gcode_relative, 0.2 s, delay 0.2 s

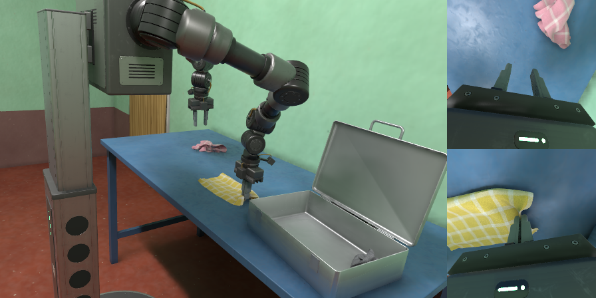R 454 -145 24, 0 5 -100, 3 -100 -5, 2. L 522 334 182, 9 9 -99, 99 -14 7, 40. Base. Camera -268 -1038 541, 54 79 -29, 84 -54 8

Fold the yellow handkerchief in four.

T1 G91 G1 X0.8 Y-3.5 Z6.6 A-0.5 B0.1 C-0.2 S0.0
